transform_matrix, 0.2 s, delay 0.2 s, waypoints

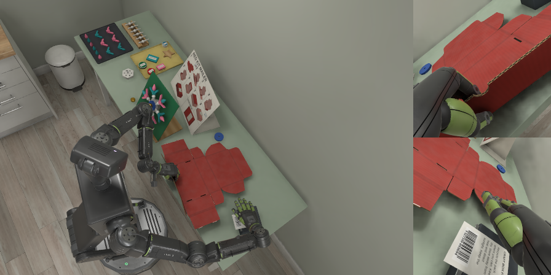R 586 -288 943, 0 9 -100, 14 99 9, 29, tips 55 104 74, 26 142 99, 4 153 102, -18 144 98, -40 123 85. L 339 54 895, 12 -17 -98, -99 9 -14, 0, tips 16 -40 124, 21 -53 126, 4 -51 125, -12 -49 121, -28 -49 109. Base. Camera 159 -472 2444, 25 40 -88, 92 -37 10
right matrix: -0.990 0.140 0.000 0.586 0.139 0.986 0.087 -0.288 0.012 0.086 -0.996 0.943; gripper: 0.029; thumb: 0.055 0.104 0.074; index: 0.026 0.142 0.099; middle: 0.004 0.153 0.102; ring: -0.018 0.144 0.098; little: -0.040 0.123 0.085
left matrix: -0.110 -0.986 0.124 0.339 -0.981 0.087 -0.174 0.054 0.161 -0.140 -0.977 0.895; gripper: 0.000; thumb: 0.016 -0.040 0.124; index: 0.021 -0.053 0.126; middle: 0.004 -0.051 0.125; ring: -0.012 -0.049 0.121; little: -0.028 -0.049 0.109
base: 0.000 0.000 0.000

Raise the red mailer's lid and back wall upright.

right matrix: -0.991 0.132 0.011 0.599 0.133 0.987 0.085 -0.284 0.001 0.086 -0.996 0.934; thumb: 0.056 0.104 0.075; index: 0.027 0.144 0.096; middle: 0.004 0.154 0.101
left matrix: -0.110 -0.986 0.125 0.340 -0.957 0.071 -0.283 0.059 0.270 -0.151 -0.951 0.910; thumb: 0.016 -0.070 0.109; index: 0.019 -0.033 0.116; middle: 0.004 -0.045 0.122; ring: -0.012 -0.047 0.120
